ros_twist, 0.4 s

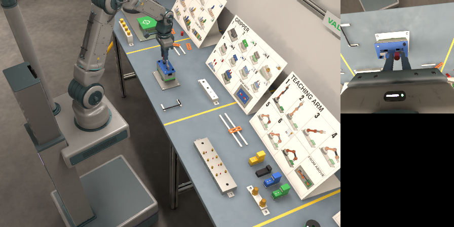R 513 99 139, 1 0 -100, 21 98 1, 21. Base. Camera -222 -993 1160, 39 55 -74, 82 -58 0

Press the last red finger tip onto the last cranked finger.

twist: {linear: {x: 0.000, y: 0.000, z: 0.037}, angular: {x: 0.00, y: 0.00, z: 0.00}}
gripper: {position: 0.021}
cmd_vel: {linear: {x: 0.000, y: 0.000}, angular: {z: 0.000}}
